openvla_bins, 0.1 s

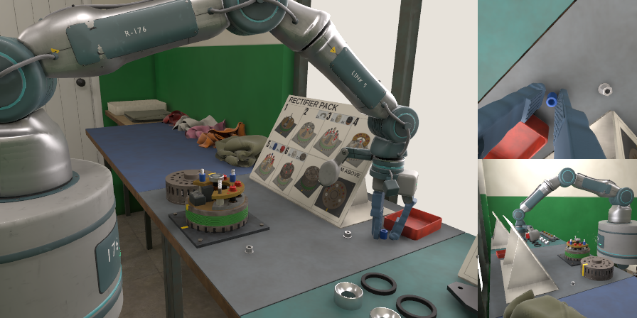R 315 164 842, 0 96 27, -86 -14 49, 20. Camera 399, 0 -96 -27

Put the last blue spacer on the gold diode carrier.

128 128 128 128 128 128 44
